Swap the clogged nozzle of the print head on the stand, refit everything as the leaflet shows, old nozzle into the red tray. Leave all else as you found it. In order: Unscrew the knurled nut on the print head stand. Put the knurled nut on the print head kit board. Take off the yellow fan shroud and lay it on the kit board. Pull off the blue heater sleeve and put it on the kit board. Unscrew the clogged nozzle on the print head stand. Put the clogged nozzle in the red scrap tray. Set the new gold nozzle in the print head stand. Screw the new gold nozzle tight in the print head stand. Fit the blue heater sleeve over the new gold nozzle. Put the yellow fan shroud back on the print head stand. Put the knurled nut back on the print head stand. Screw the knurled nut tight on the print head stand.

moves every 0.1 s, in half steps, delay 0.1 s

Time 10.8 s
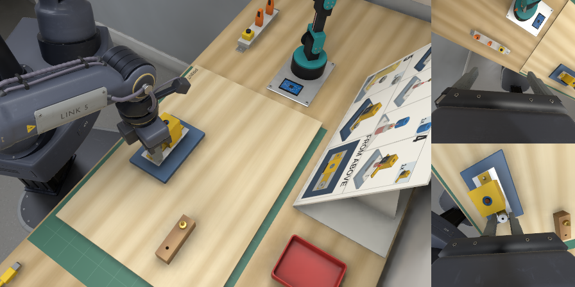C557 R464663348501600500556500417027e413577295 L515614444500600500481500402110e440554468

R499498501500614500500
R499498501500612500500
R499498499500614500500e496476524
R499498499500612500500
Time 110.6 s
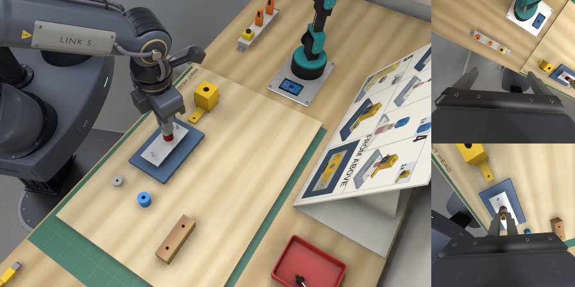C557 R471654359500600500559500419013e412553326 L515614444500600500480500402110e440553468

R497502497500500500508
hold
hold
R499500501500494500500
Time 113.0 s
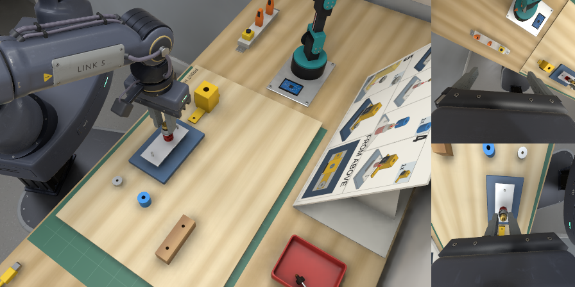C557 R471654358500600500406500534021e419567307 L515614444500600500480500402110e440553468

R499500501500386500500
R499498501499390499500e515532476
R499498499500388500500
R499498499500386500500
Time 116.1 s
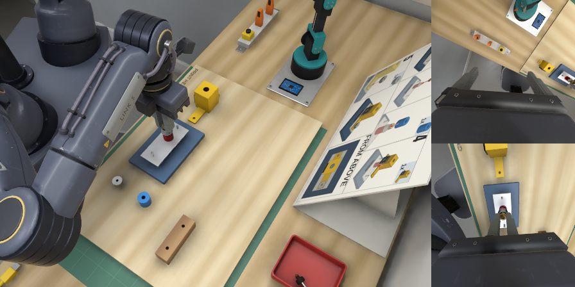C557 R471654358501600500583500444013e437616291 L515614444500600500480500402110e440553468

R497500503500546500500e486456497
R499500501500588500500
R499500501500608500500e479442499
R499500501500612500500e476434505
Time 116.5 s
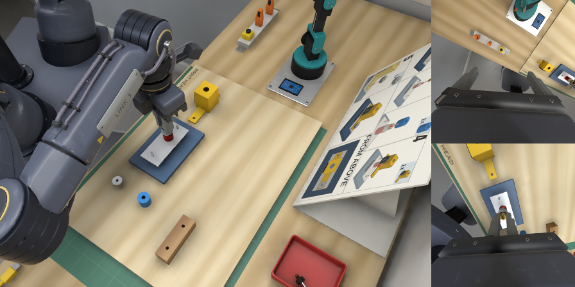C557 R471654359500600500560500420013e434609291 L515614444500600500480500402110e440553468

R499500501500612500500
R500500500500612500500e485456507
R500498500500612500500
R499498499500612500500e489466509
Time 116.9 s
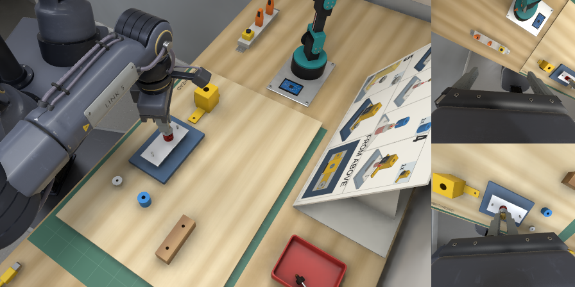C557 R471654359500600500482500402013e430597292 L515614444500600500481500402110e440553468

R499498499500616500500
R499498499500612500500e489466511
R499498499499614499500
R499498499499610499500e488464516
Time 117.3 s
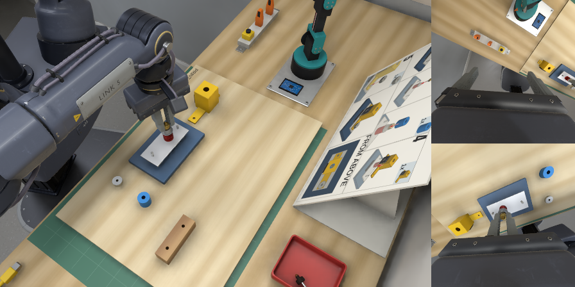C557 R471654359500600500415500447013e427589294 L515614444500600500481500402110e440553468

R499498499499614501500
R497498497500614500500e488464521
R497498497500612500500
R497498497499612501500e489466520
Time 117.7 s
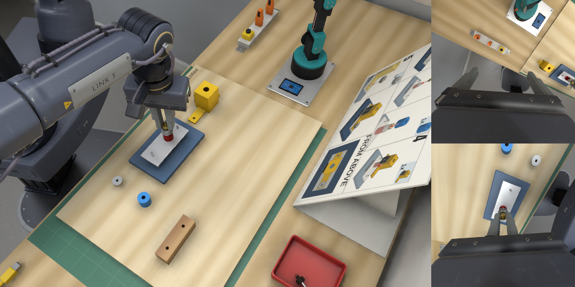C557 R471654359500600500401500517013e424581298 L515614444500600500481500402110e440553468

R496498499499612501500
R496498499499612501500e489470523
R496498499499610501500
R496498499500610500500
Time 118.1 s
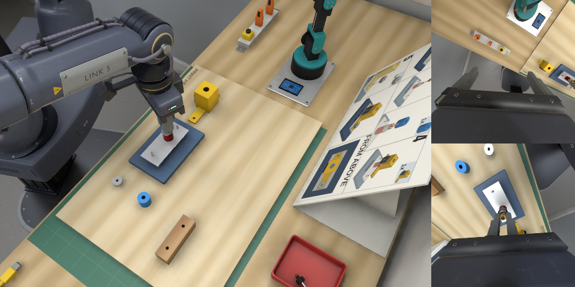C557 R471654359500600500446500584013e421573302 L515614444500600500480500402110e440553468

R494498500500612500500e490472521
R494498500500614500500
R494498500501612501500
R496498501501614501500e492478523
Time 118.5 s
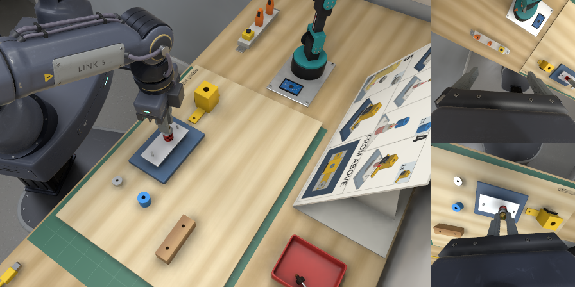C557 R471654359500600500534500594013e418567307 L515614444500600500480500402110e440553468

R496498501501614501500
R496498501501612501500
R496498501500612500500e492484523
R496498501500614500500
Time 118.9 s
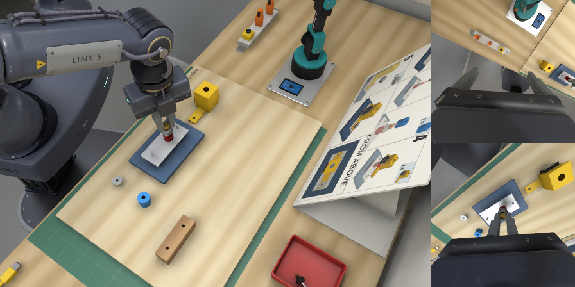C557 R471654359500600501592500538013e416562313 L515614444500600500480500402110e440553468

R497498503500610500500
R497498503500608500500
R497498503500582500500e499492513
R499498501500552500500
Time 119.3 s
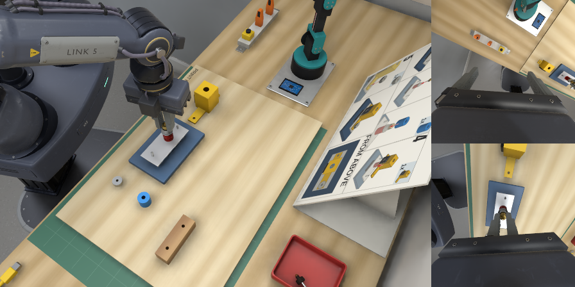C557 R471654359500600500594500467013e414558318 L515614444500600500480500402110e440553468

R499498501500540500500
R499498501500536500500
R499498501500534500500e495484528
R499498501500534500500e488470555
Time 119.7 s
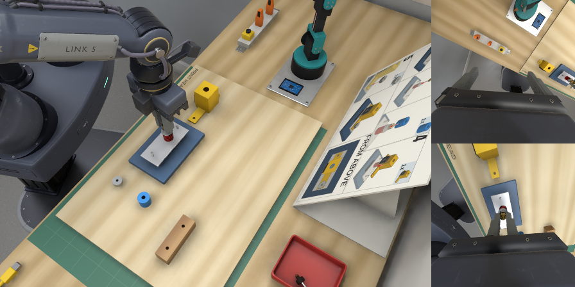C557 R471654359500600500573500432013e414557320 L515614444500600500480500402110e440553468

R499498501500524500500
Re495490520
hold
hold
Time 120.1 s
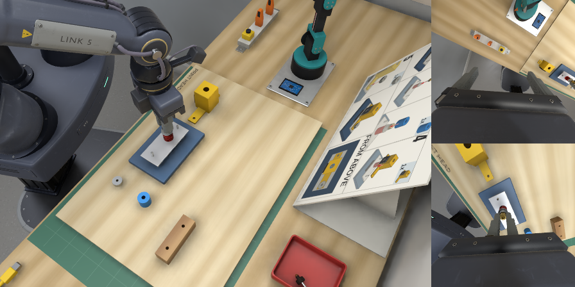C557 R471654359500600500558500419013e412553327 L515614444500600500481500402110e440553468

R499498501501500499514
R499498501501500499508
hold
hold
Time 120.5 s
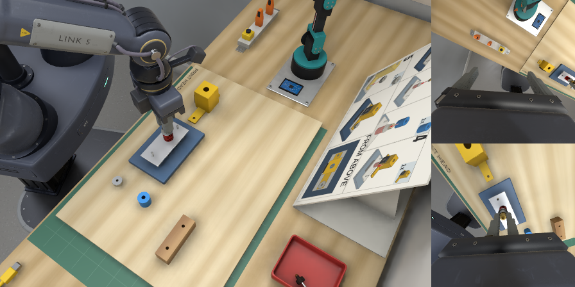C557 R471654359501600500558500419021e412553328 L515614444500600500480500402110e440553468

hold
hold
R499498499500494500500
R497498500500458500500
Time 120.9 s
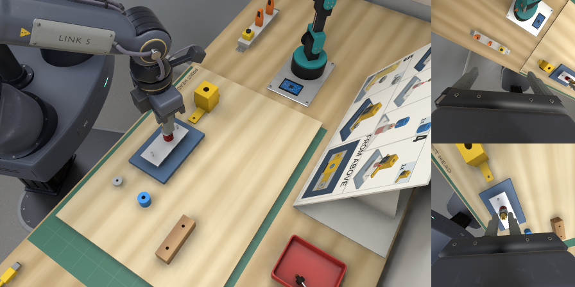C557 R471654359501600500558500419021e412553327 L515614444500600500481500402110e440553468

R497500500500416500500
R497500500500392500500
R500500500500390500500
R500498500500386500500e510514476
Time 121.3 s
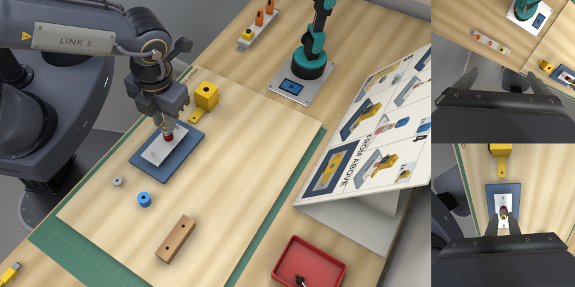C557 R471654359500600501586500448021e412554325 L515614444500600500481500402110e440553468

R500498500500386500500
R497498500500386500500
R497500500500390500500
R497500500500386500500e510516476
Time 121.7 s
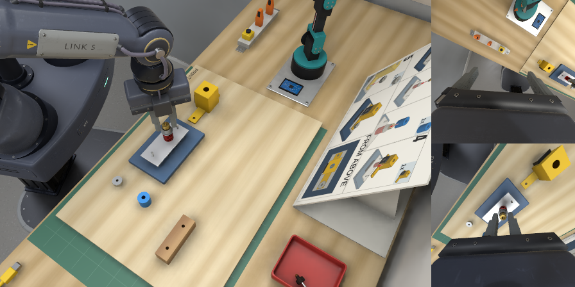C557 R471654359500600501593500538021e414556321 L515614444500600500480500402110e440553468

R499498499500386500500
R499498499500386500500
R497500500500388500500
R497500500500386500500e511520474
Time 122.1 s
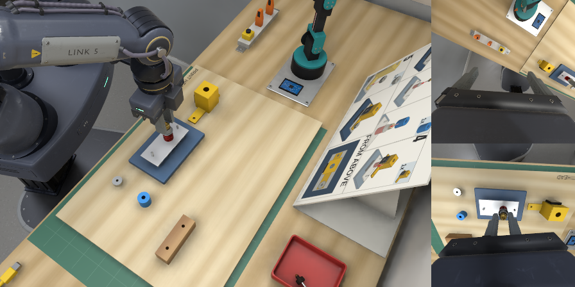C557 R471654359499600500535500594021e415559316 L515614444500600500480500402110e440553468

R500498500500388500500
R500498500500388500500
R499500501500388500500e510524476
R497500500500386500500
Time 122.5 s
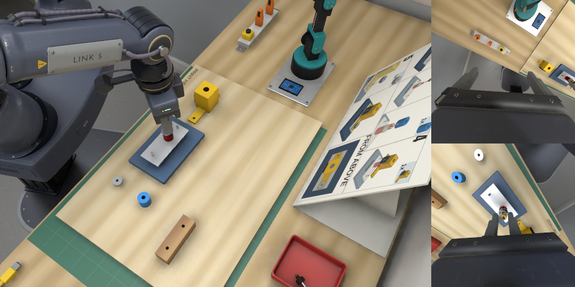C557 R471654359499600500454500589021e417563312 L515614444500600500480500402110e440553468

R497500500500390500500
R497498500500390500500e514528474
R499500499500390500500
R500500500500390500500
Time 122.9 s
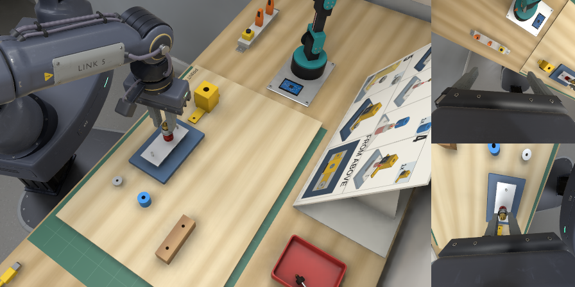C557 R470654359499600499403500525021e419569306 L515614444500600500480500402110e440553468

R499500501500388500500e514532474
R499498501500386500500
R497500500500388500500
R497500500500386500500e515540476
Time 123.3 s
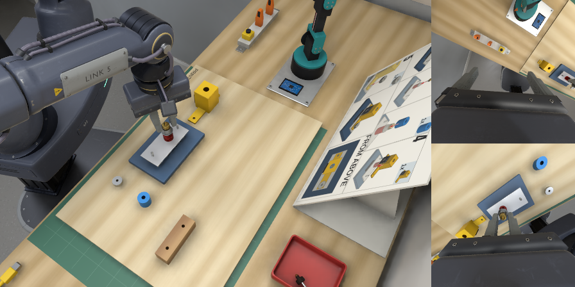C557 R471654359500600499415500447021e422575301 L515614444500600500480500402110e440553468

R497498500500388500500
R499498499501388499500
R499500501501390499500e515540481
R499500501500386500500
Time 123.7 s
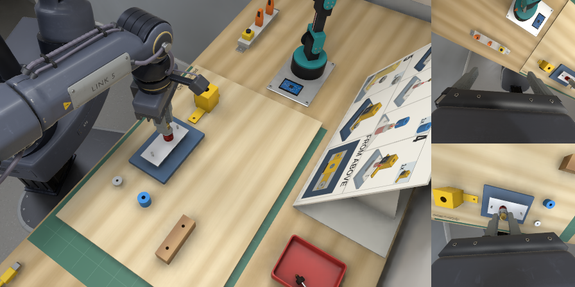C557 R471654359500600500482500402021e424583296 L515614444500600500480500402110e440553468

R499500501500390500500
R497498500500420500500e511530491
R497498500500454500500
R500498500500470500500
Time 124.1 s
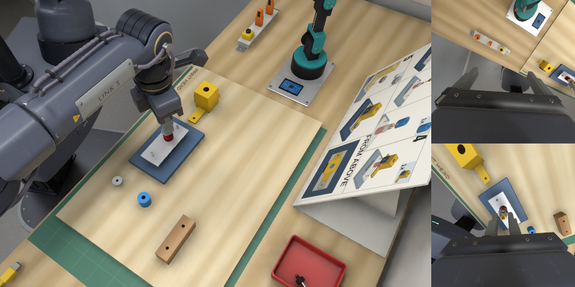C557 R471654359500600500549500413021e427591293 L515614444500600500481500402110e440553468

R499498501500474500500
R497500500500474500500
R497500500500474500500e507518496
R499500501500474500500e520546491
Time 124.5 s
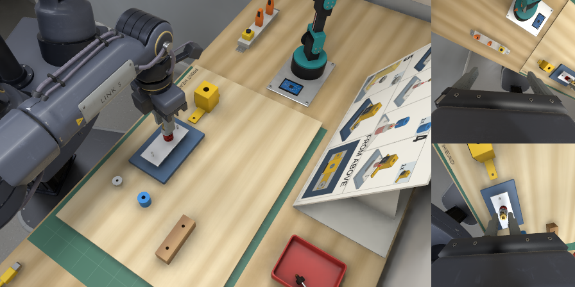C557 R471654359500600500570500429021e428593293 L515614444500600500480500402110e440553468

R497500503499474499500e542604488
R497500500500478500500e551636494
R500500497e533592501
Re511532503
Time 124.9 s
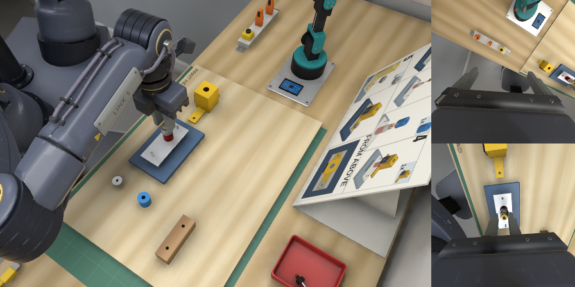C557 R470654359500600501582500443021e435611291 L515614444500600500480500402110e440553468

hold
hold
R499498501
R499498501499500499479
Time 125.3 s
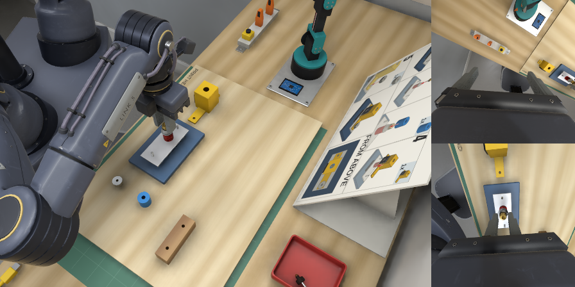C557 R471654359500600501583500444021e436615291 L515614444500600500481500402110e440553468

hold
R499498501500500500500
hold
R499500501
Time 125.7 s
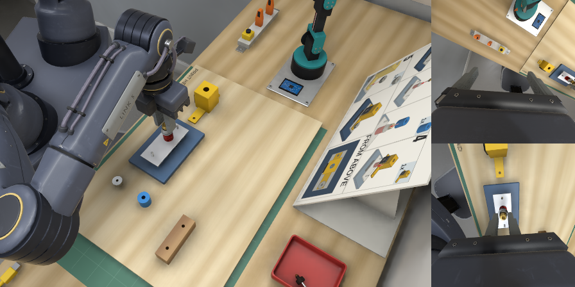C557 R471654359500600500583500444015e436615291 L515614444500600500480500402110e440553468

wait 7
R499500501500502500500
R499500501500536500500e487466496
R499500501500582500500
R499500501500608500500
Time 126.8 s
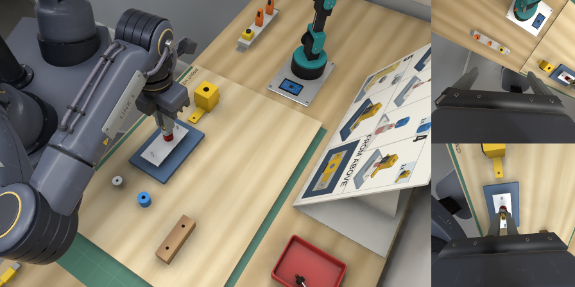C557 R471654359500600500577500436013e436612291 L515614444500600500480500402110e440553468

R499500501500612500500
R499500501500612500500e489468503
R499500501500612500500
R499500501500612500500e490470504
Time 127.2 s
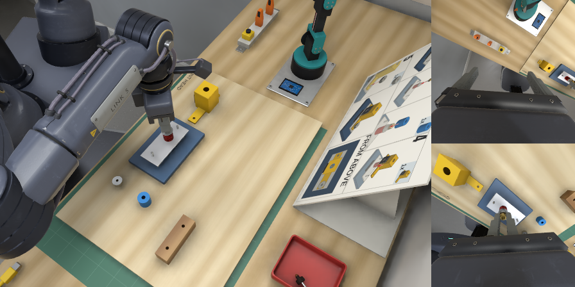C557 R471654359500600500517500401013e432603291 L515614444500600500480500402110e440553468

R499500501499614499500
R499500501499610499500e489466506
R499500501500610500500
R499500501500612500500e487466510
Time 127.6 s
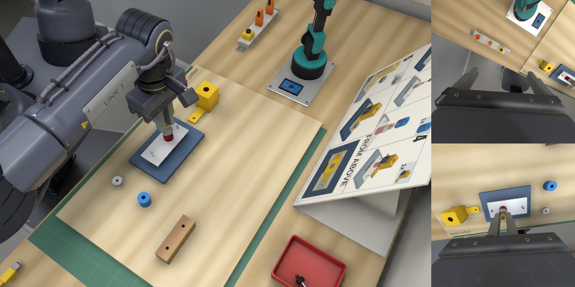C557 R471654359500600499431500428013e429595293 L515614444500600500480500402110e440553468

R499500501500612500500
R499500501500612500500e487466513
R499500501500614500500
R497500500500614500500e488466516
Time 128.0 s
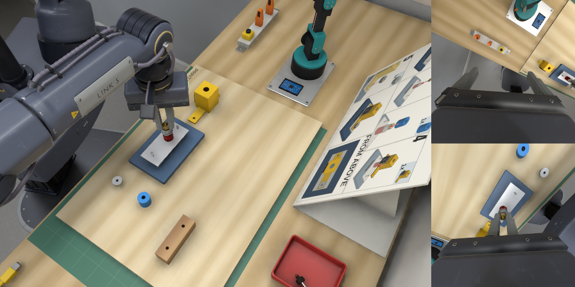C557 R471654359500600500400500502013e426587295 L515614444500600500481500402110e440553468

R497500500500612500500
R497498500500610500500e489466517
R497498500500610500500
R497498500500614500500e489466523
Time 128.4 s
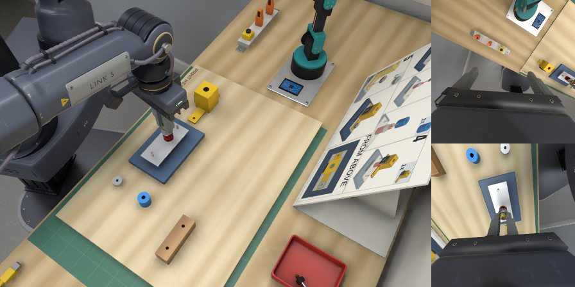C557 R471654359500600500433500574013e423579299 L515614444500600500480500402110e440553468

R497498500500614500500
R497498500500614500500e489470523
R499498501500612500500
R499498501500610500500
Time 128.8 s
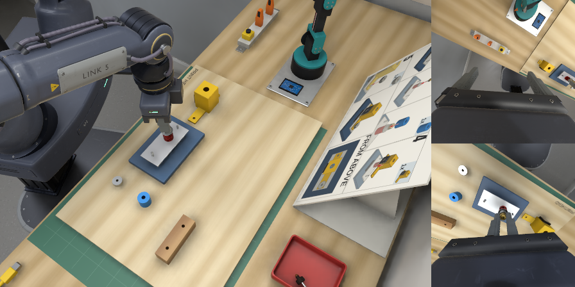C557 R471654359500600500501500600013e420572304 L515614444500600500481500402110e440553468

R499498501500612500500e490476524
R499498501500614500500
R499498501500614500500
R499498501500614500500e492478523
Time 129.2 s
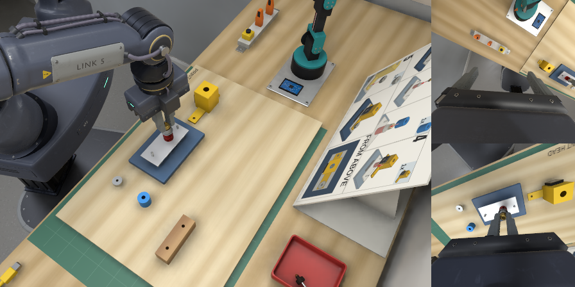C557 R471654359500600500580500560013e418566309 L515614444500600500481500402110e440553468

R499498501500612500500
R499498501500612500500
R499498501500612500500e495484520
R499498501500588500500
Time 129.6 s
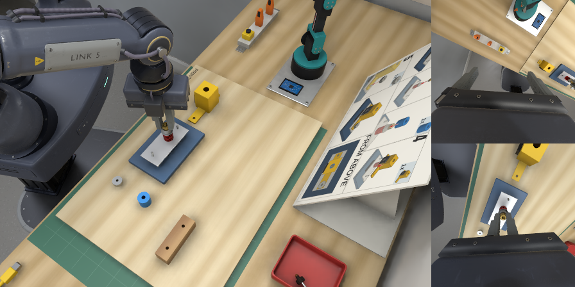C557 R471654359500600500598500481013e416561314 L515614444500600500480500402110e440553468

R499498501500556500500
R499498501500542500500
R499498501500538500500
R499500501500536500500e492478534
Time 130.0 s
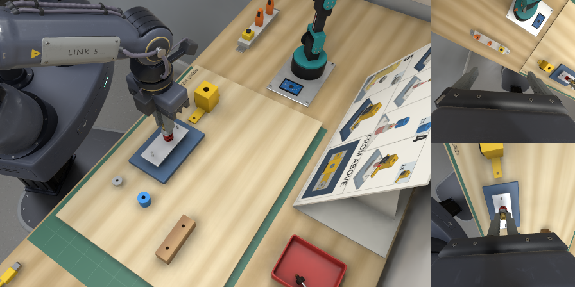C557 R471654359500600500579500439013e415559317 L515614444500600500480500402110e440553468

R499500501500534500500e485462567
R499498501500524500500e487470560
R499498501500510500500
hold
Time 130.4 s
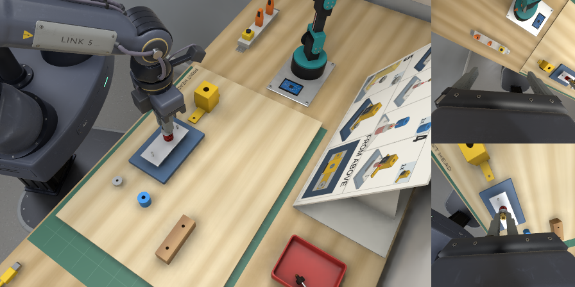C557 R471654359500600500559500419013e413553327 L515614444500600500481500402110e440553468

hold
R499498501500500500514
R499498501500500500508
hold
hold
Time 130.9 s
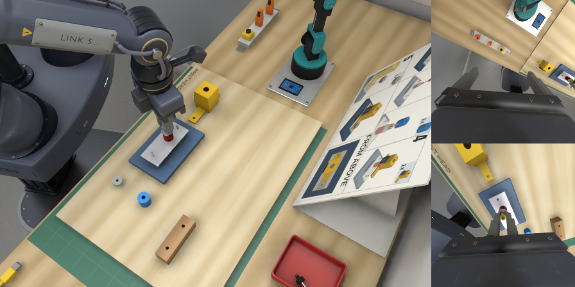C557 R471654359500600500558500419014e412553328 L515614444500600500480500402110e440553468

R497498500500498500500
R499500499500466500500
R499500499500422500500
R497500500501394499500
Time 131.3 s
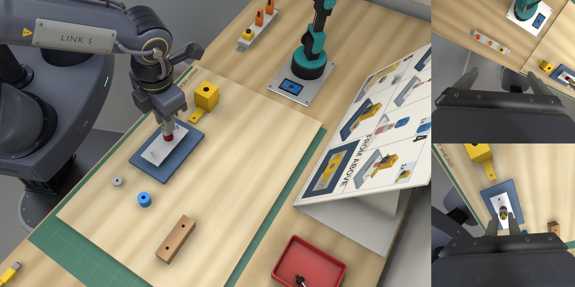C557 R471654359500600500571500430021e412553327 L515614444500600500481500402110e440553468

R497498500501388499500
R499498499500388500500
R499498499500386500500e510514476
R497498500500386500500
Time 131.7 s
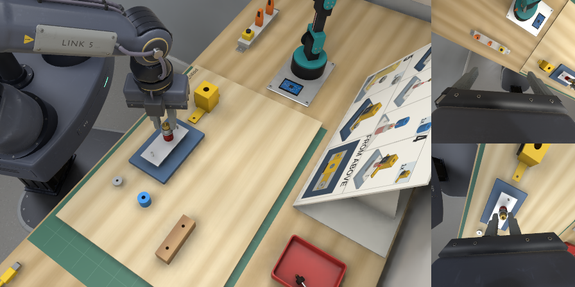C557 R471654359500600500600500493021e413555324 L515614444500600500480500402110e440553468

R497500500500386500500
R499500501500386500500
R500500500500388500500e511518477
R499498499500390500500
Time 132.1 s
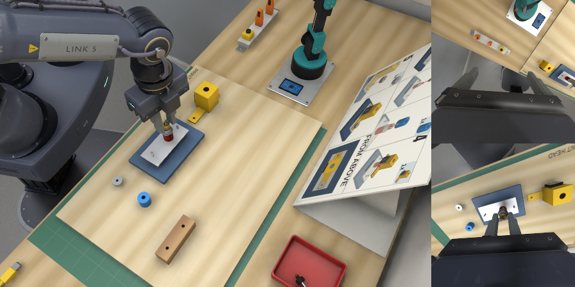C557 R471654359500600501572500570021e414557319 L515614444500600500481500402110e440553468

R497500500500390500500
R497500500500388500500e511520477
R499500501500386500500
R500498500500388500500
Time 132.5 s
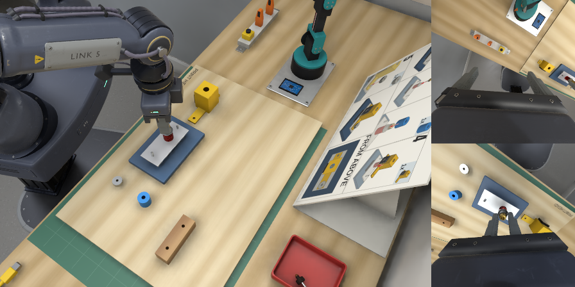C557 R471654359499600500487500599021e416561314 L515614444500600500481500402110e440553468

R500498500500388500500e511522474
R497498500500388500500
R497500500500390500500e512526473
R497500500500390500500
